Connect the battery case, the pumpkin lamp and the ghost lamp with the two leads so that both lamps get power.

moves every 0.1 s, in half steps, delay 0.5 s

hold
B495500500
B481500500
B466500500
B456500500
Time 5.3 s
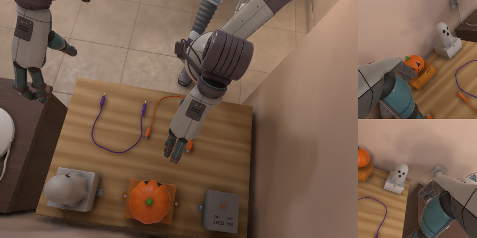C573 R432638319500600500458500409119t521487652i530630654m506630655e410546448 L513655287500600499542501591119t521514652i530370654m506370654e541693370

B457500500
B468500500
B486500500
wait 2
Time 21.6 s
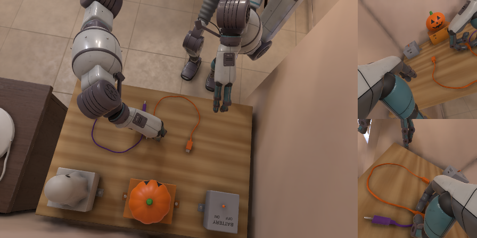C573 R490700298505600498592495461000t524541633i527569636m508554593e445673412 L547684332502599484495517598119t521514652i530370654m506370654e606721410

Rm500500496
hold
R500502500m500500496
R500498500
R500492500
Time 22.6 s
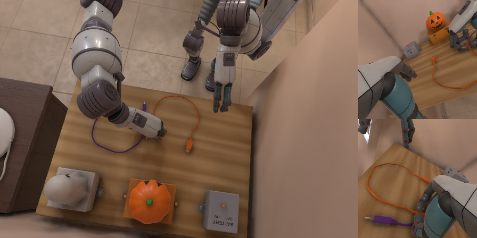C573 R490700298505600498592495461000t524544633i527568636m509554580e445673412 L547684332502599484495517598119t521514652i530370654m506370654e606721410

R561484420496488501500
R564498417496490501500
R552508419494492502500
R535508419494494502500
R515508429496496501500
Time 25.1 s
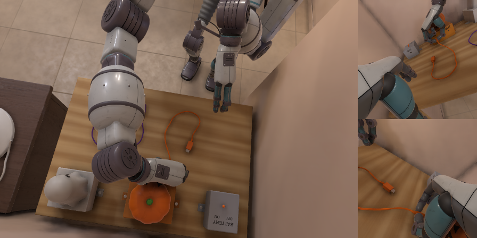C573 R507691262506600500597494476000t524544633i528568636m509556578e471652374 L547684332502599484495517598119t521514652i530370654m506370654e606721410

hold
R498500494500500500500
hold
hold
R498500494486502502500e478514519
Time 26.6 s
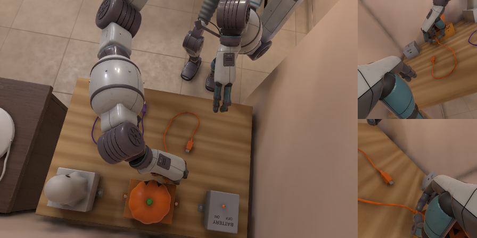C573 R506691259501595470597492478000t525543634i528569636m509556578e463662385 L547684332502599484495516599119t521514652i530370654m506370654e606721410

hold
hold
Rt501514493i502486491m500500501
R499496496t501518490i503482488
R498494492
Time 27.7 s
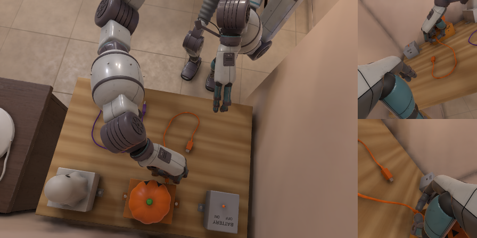C573 R506690258499592461597491478000t525543633i528569637m509556579e461666388 L547684332502599484495517598119t521514652i530370654m506370654e606721410

R497496482
hold
hold
R498496492
R499496498
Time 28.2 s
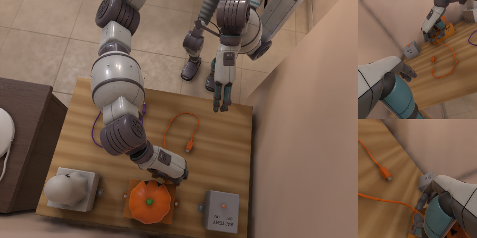C573 R506690257499592461597491478000t525543633i528569637m509556579e462665387 L547684332502599483495517598119t521514652i530370654m506370654e606721410

R500496500
hold
hold
Rt500514493i502486491
R499496498t500505498i500495497
Rt500499500i499500500
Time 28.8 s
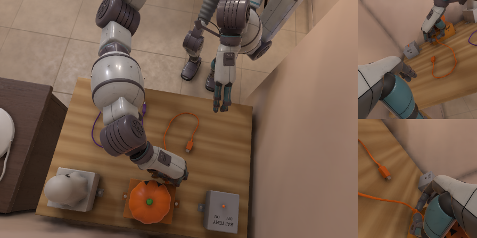C573 R506690256499592461597491478000t526543633i528569637m509556579e462665387 L547684332502599484495517598119t521514652i530370654m506370654e606721410

Ri499501500
Rt500499500i500501500
Rt500499500i500502500
Rt500496500i500504500
Rt499493499i499508499m500499504
Rt499491501i498510499m500500507
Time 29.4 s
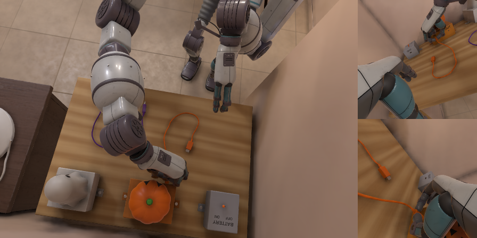C573 R506690257499592461597491478000t526543634i528569637m509556579e462665387 L547684332502599484495517598119t521514652i530370654m506370654e606721410

Rt499490502i498511499m500500507
Rt499495500m500500507
Rt499499499i499503500m500499506
Rm500499505
R501500502
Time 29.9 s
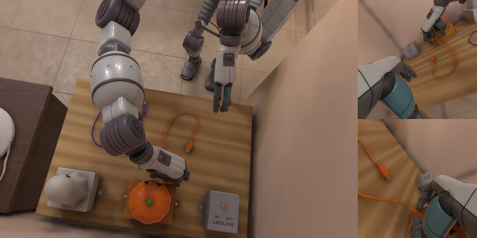C573 R506690256499592460597491478009t526537633i528576636m509555582e462665387 L547684332502599484495516598119t521514652i530370654m506370654e606721410

R502496506t500501500
R500480515
R501466527502500499500
R509454545508504498500
R517456562514508498500
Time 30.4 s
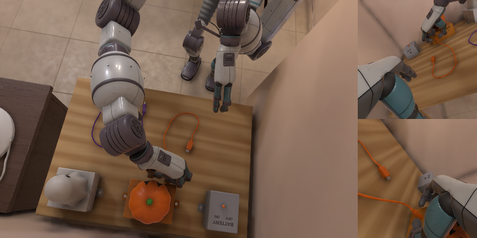C573 R506690256499592460597491478018t524531633i525585636m509554592e462665387 L547684332502599484495517598119t521514652i530370654m506370654e606721410

R526476576526516495500e472502525
R536502583535520490500
R540526574538522489500
R540538559535520490500
R533538545528516490500
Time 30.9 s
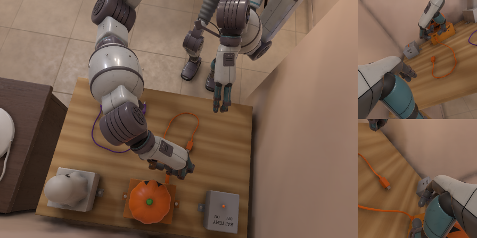C573 R507682264499593463596491475018t524532634i525585636m509554592e459665390 L547684332502599484495516599119t521514652i530370654m506370654e606721410

R524530533521510492500
R513514517511506495500
hold
R500502500
hold
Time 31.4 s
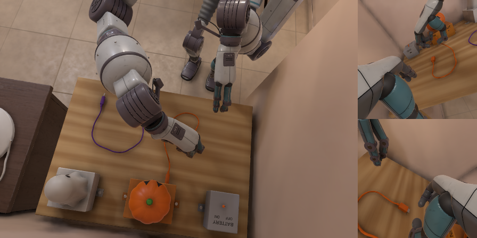C573 R516686284502600490590494457018t524532634i525585636m509554592e455669396 L547684332502599484495516599119t521514652i530370654m506370654e606721410

R500500500
hold
R508504500
R520514498
R529524500
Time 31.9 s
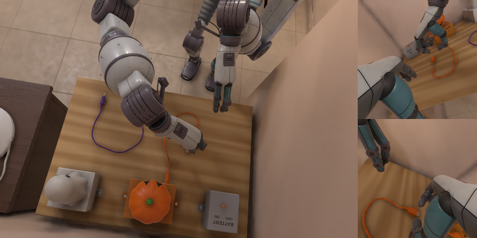C573 R519689287505600497588494453018t524532634i525585636m509554592e456672398 L547684332502599484495517598119t521514652i530370654m506370654e606721410

R531528500
R523530500
R512532499
R504532501
R502526499
R500516500
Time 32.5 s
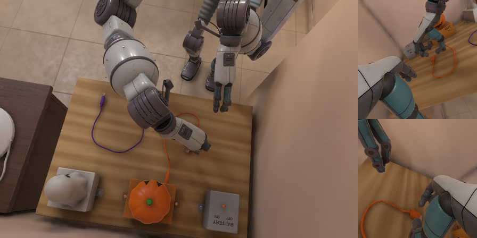C573 R523693287505600497588495453018t524532634i525585636m509554592e458673397 L547684332502599484495516598119t521514652i530370654m506370654e606721410

R500506500
hold
hold
Rt500503500i501496499
Rt500504500i501494499
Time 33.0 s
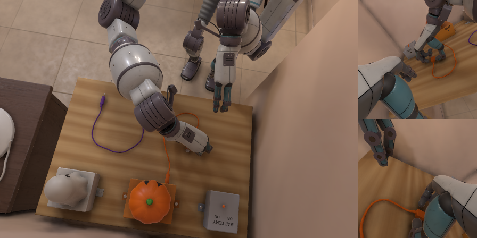C573 R526700287505600497588494453018t524532633i525585636m509554592e461676398 L547684332502599484495517598119t521514652i530370654m506370654e606721410

hold
Rt500503500i500495500
Ri500496500
Ri500496500
Rt500502500i501496500
Rt500503500i500496500
Rt500504500i500496500
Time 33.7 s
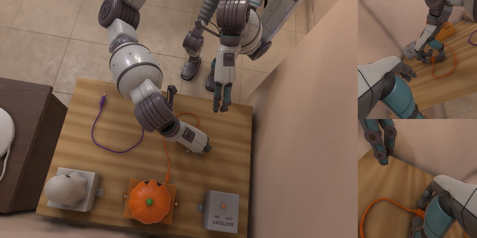C573 R525700287505600497588495453011t524535633i526579635m509554592e461677399 L547684332502599484495517598119t521514652i530370654m506370654e606721410

Rt500501499i500498499
Rt501506497i501494496m500500497
Rt501511495i502489494m500499496
Rt501512495i502489494m500500496
Rt501513495i502487494m500500496
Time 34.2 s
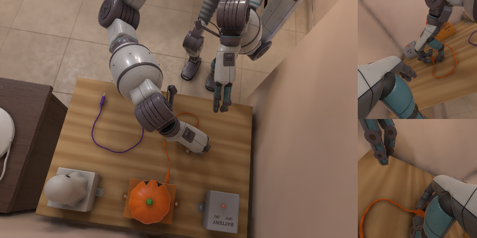C573 R526700287505600497588494453006t524538633i527574635m509554592e461677399 L547684332502599484495517598119t521514652i530370654m506370654e606721410

Rm500500496
Rm500500496
R500502500t502513495m500500496
hold
Rm500500496
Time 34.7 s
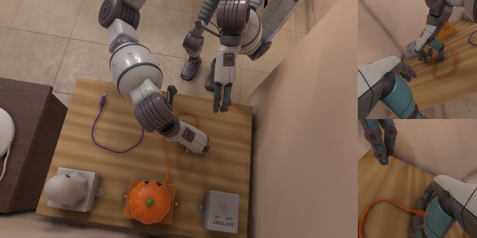C573 R526700287505600497588494453004t524539632i527573635m509554587e461677399 L547684332502599484495517598119t521514652i530370654m506370654e606721410

hold
hold
Rm500502499
hold
hold
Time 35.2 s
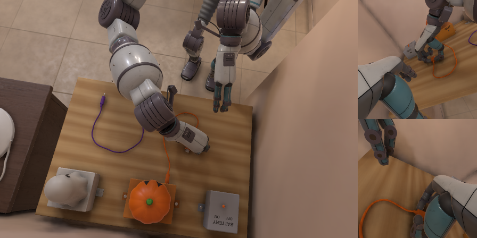C573 R526700287505600497588494453004t524539632i527573635m509554582e461677399 L547684332502599484495517598119t521514652i530370654m506370654e606721410

R500500500
R500498500
R500492500
R500484500
R507474496
R518464489498494501500
R535458476498490501500
R552462462498486501500
